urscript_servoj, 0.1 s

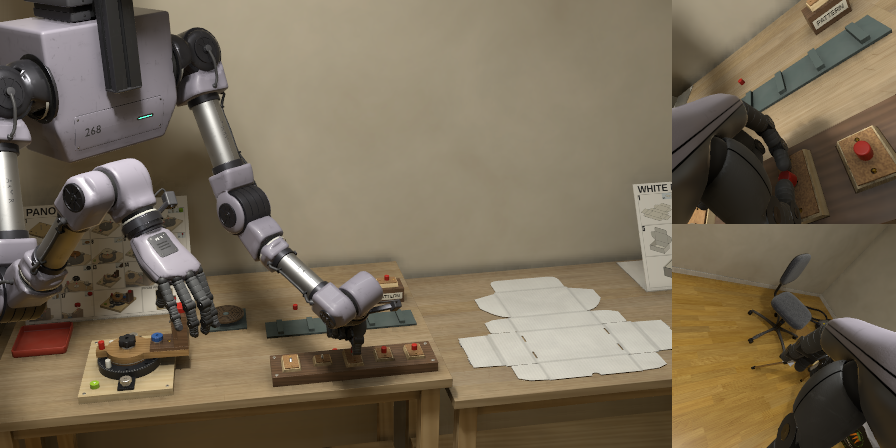R joints 19 17 123 -164 104 -171, 488 -203 1243, 0 0 -100, 100 0 0, 96, tips 15 -12 123, 26 105 124, 5 106 125, -16 106 122, -40 102 103. L joints 20 -2 47 -20 -100 153, 388 324 887, 0 0 -100, 85 -52 0, 1, tips 16 -34 108, 22 -56 109, 5 -44 66, -12 -42 58, -28 -40 53. Torso joints 783. Base. Camera 1451 -933 1879, -61 69 -38, 76 65 -2
servoj([0.3326, 0.2888, 2.1506, -2.8589, 1.8132, -2.9796]) # right
rq_move(0) # right
set_thumb([0.015, -0.012, 0.123]) # right
set_index([0.026, 0.105, 0.124]) # right
set_middle([0.005, 0.106, 0.125]) # right
set_ring([-0.016, 0.106, 0.122]) # right
set_little([-0.040, 0.102, 0.103]) # right
servoj([0.3552, -0.0434, 0.8141, -0.3459, -1.7406, 2.6640]) # left
rq_move(252) # left
set_thumb([0.016, -0.034, 0.108]) # left
set_index([0.022, -0.056, 0.109]) # left
set_middle([0.005, -0.044, 0.066]) # left
set_ring([-0.012, -0.042, 0.058]) # left
set_little([-0.028, -0.040, 0.053]) # left
set_torso([0.783])
set_base([0.000, 0.000, 0.0000])

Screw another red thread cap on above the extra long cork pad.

servoj([0.3565, -0.0428, 0.8016, -0.3444, -1.7297, 2.6679]) # left
rq_move(255) # left
set_thumb([0.016, -0.036, 0.107]) # left
set_index([0.022, -0.053, 0.108]) # left
set_little([-0.028, -0.039, 0.053]) # left
